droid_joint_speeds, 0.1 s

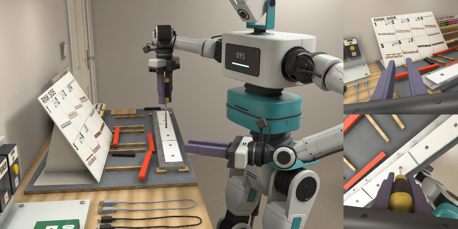R joints 100 60 -82 129 -76 99 139, 338 -226 152, 0 0 -100, -93 -37 0, 29. L joints -2 82 -34 119 -135 -27 17, 465 213 130, 69 -72 0, -72 -69 0, 24. Torso joints 400. Base. Camera 972 1128 531, -42 -86 -28, -90 44 -1

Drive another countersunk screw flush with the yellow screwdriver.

[0.00, 0.00, 0.00, 0.00, 0.00, 0.00, 0.00, 0.85, 0.00, 0.00, 0.00, 0.00, 0.00, 0.00, 0.00, 0.81, 0.000, 0.000, 0.000, 0.00]
